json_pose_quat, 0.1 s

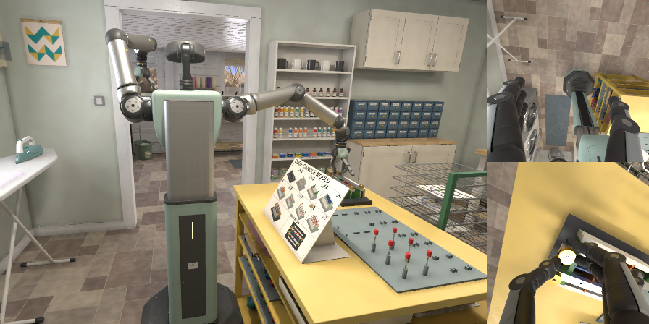R 79 -860 949, -2 0 -100, -87 -49 2, 19, tips 0 -19 145, 23 16 146, 0 18 146, -23 101 131. L 507 225 1360, 0 0 -100, 0 -100 0, 126, tips 0 76 145, 23 -74 147, 0 -74 147, -23 -74 147. Base. Camera -1354 72 1432, 94 -24 -26, -24 -97 3
{"right": {"position": [0.079, -0.860, 0.949], "rotation": [0.005, 0.864, -0.503, -0.008], "gripper": 0.019, "thumb": [0.000, -0.019, 0.145], "index": [0.023, 0.016, 0.146], "middle": [0.000, 0.018, 0.146], "ring": [-0.023, 0.101, 0.131]}, "left": {"position": [0.507, 0.225, 1.360], "rotation": [0.001, -1.000, 0.000, 0.000], "gripper": 0.126, "thumb": [0.000, 0.076, 0.145], "index": [0.023, -0.074, 0.147], "middle": [0.000, -0.074, 0.147], "ring": [-0.023, -0.074, 0.147]}, "base": [0.000, 0.000, 0.000]}

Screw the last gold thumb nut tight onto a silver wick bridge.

{"right": {"rotation": [0.004, 0.807, -0.591, -0.009], "gripper": 0.004, "thumb": [0.000, -0.009, 0.142], "index": [0.023, 0.011, 0.145], "middle": [0.000, 0.011, 0.144], "ring": [-0.023, 0.094, 0.137]}, "left": {"position": [0.506, 0.225, 1.360]}}
